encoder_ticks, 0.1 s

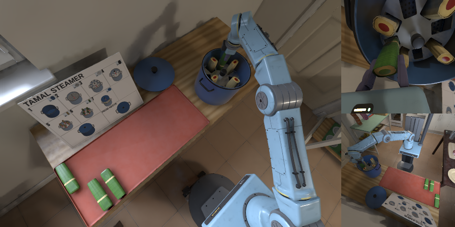R joints 28 63 -8 37 -27 94 -98, 663 -376 1032, -3 -10 -100, -61 79 -6, 42. Torso joints 579. Base. Camera 457 237 1655, 23 -30 -93, -65 -76 8
2369,2768,1959,2464,1744,3120,938,42,579,0,0,2048

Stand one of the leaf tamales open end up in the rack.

2369,2772,1960,2466,1746,3112,942,33,579,0,0,2048
